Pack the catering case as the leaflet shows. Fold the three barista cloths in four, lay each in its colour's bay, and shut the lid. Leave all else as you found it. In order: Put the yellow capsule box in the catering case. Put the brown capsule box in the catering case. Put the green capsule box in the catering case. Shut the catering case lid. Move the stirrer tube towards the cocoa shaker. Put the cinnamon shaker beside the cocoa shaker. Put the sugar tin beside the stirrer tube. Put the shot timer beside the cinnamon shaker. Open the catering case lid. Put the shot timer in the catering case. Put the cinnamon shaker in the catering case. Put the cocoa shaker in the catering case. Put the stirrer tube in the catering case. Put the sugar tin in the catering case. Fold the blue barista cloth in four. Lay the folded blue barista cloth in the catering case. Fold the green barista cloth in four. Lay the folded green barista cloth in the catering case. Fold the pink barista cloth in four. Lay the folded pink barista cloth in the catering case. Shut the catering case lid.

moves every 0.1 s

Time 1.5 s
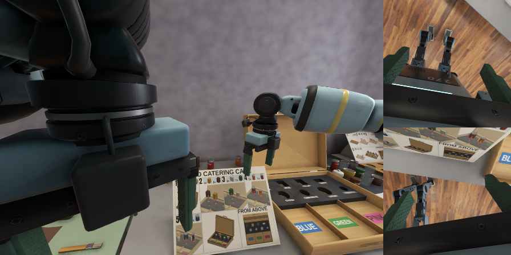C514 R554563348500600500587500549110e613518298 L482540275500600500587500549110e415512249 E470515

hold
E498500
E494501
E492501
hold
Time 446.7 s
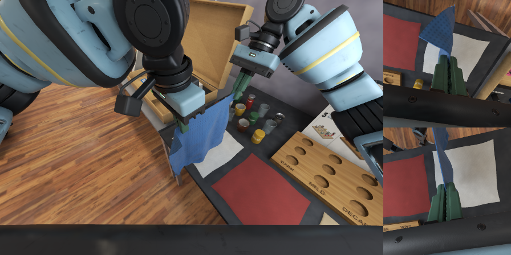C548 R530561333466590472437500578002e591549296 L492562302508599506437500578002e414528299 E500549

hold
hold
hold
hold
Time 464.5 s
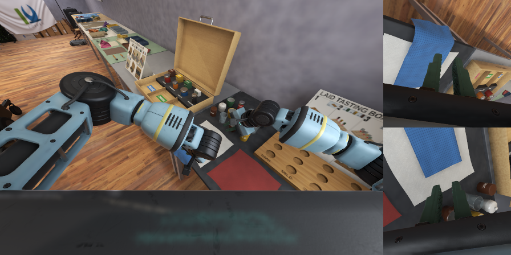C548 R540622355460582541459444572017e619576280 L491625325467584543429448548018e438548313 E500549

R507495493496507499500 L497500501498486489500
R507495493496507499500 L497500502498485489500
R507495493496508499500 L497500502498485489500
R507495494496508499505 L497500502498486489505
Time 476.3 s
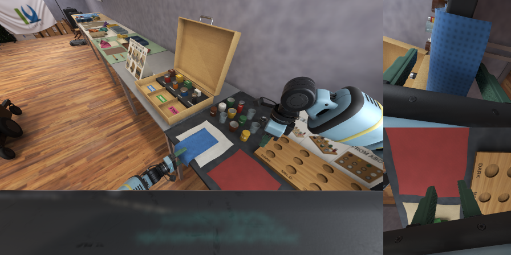C548 R568605322501600500562500578033e627566276 L490665345578500562500600500088e415624254 E500549

L500498500
L501496499
L501495499
L500495499
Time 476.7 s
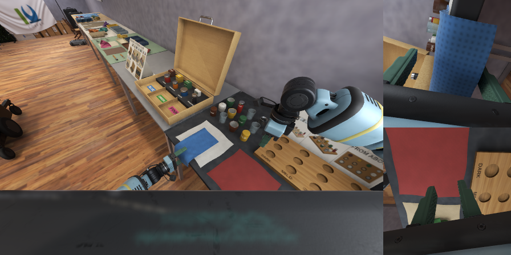C548 R568605322500600500562500578033e627566276 L490663345578500562500600500088e414624253 E500549

L500495499
L500495499
L498496498
L497498498
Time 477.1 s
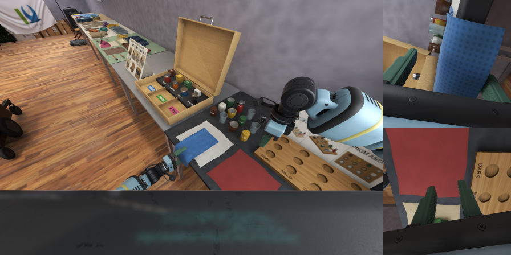C548 R568605322500600500562500578033e627566276 L490661344578500562500600500088e412624252 E500549

L496499497
L496499497500500500503
L496499497
L496499497500500500496
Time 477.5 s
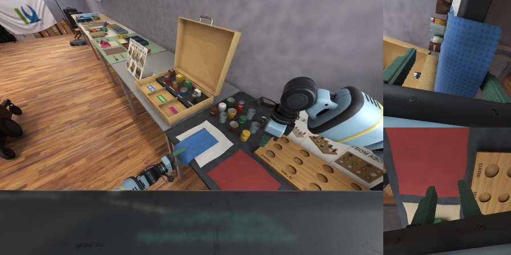C548 R568605322500600500562500578033e627566276 L488661343578500562500600500091e410624251 E500549

L496499496
L496499496500500500493
L496499497
L496499497
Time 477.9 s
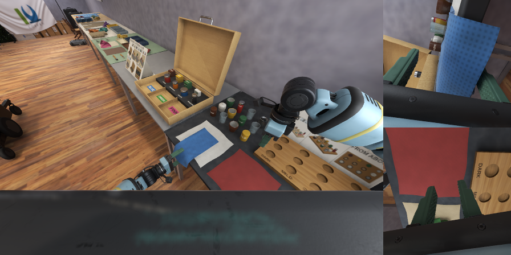C548 R568605322500600500562500578033e627566276 L486661342578500562500600500084e408623249 E500549

L496498496
L496498496500500500496
L495499497
L495499498501500500493
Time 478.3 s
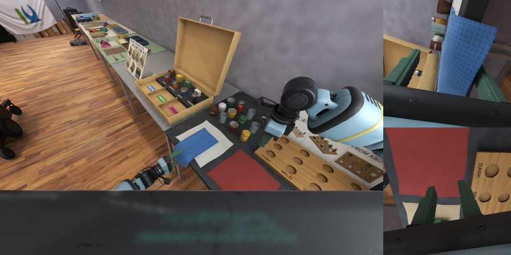C548 R568605322500600500562500578033e627566276 L484660340578500562500600500074e406623248 E500549

L496499497
L497499497500500500486
L496498497
L496498497500500500469
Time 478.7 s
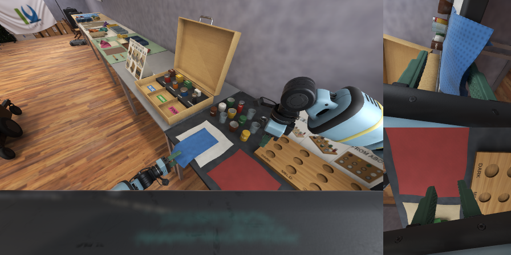C548 R568605322500600500562500578033e627566276 L483659339578500562500600500052e405623246 E500549

L496499496
L497499497
L498500498
hold
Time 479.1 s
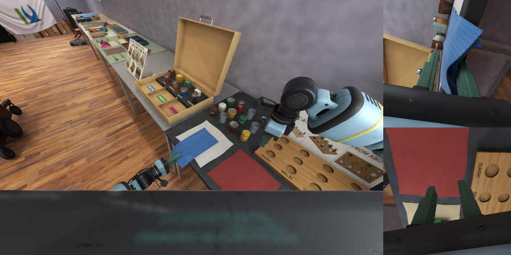C548 R568605322500600500562500578033e627566276 L481659338578500562500600500028e403622245 E500549

hold
L500500500
L500500500500500500494
L499500500
L498500500500500500493
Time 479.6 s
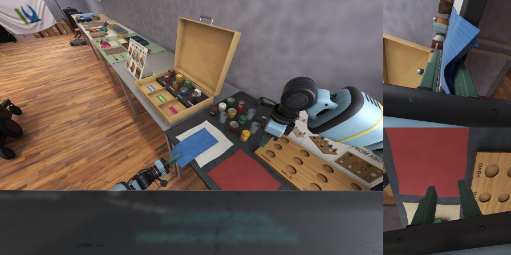C548 R568605322501600500562500578033e627566276 L481659337578500562500600500016e403622245 E500549

L497500499
L497500499
L498500500499500500500
L499500500
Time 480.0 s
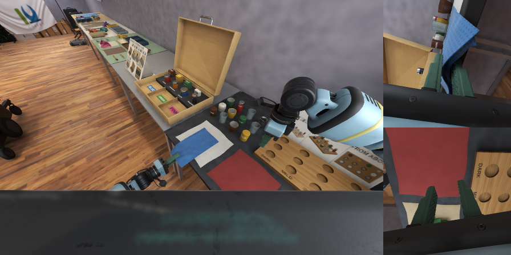C548 R568605322501600500562500578033e627566276 L480659337578500562500600500015e402622245 E500549

hold
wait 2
L500500500500500500492
L500500500500500500492
hold
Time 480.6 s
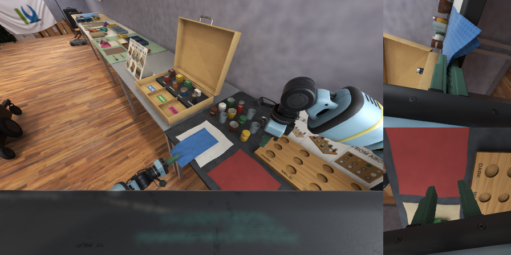C548 R568605322501600500562500578033e627566276 L480659337578501562500600499005e402622245 E500549

L500500500500500500495
hold
hold
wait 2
L503492503497500504500
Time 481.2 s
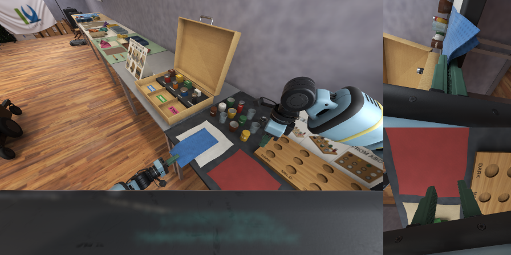C548 R568605322501600500562500578033e627566276 L480659337578501562500600499003e402622245 E500549

L507485505493500509500
L508482506492500510500
L508484505492500510500
L508484505492500510500
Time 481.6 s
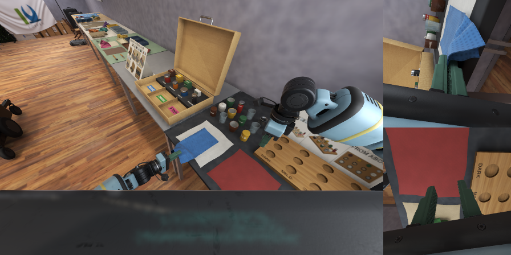C548 R568605322501600500562500578033e627566276 L483652339577518562486598489003e393615252 E500549

L507483505492500511500
L507484505492500511500
L507485505491500510500
L507486505491501510500
